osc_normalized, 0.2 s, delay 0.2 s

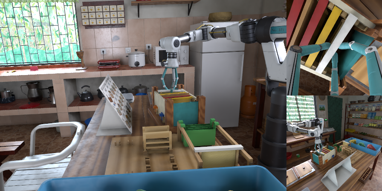R 365 -481 167, 5 0 -100, -20 -98 -1, 19, tips 0 -16 200, 13 9 200, -13 9 200. Base. Camera 1018 672 496, -36 -90 -26, -92 38 -4

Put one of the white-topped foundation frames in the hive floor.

[0.003, 0.002, -0.025, 0.003, 0.046, 0.000, 0.95, 0.000, 0.000, 0.000, 0.000, 0.000, 0.000, 0.000, 0.000, 0.000, 0.000, 0.000, 0.000]
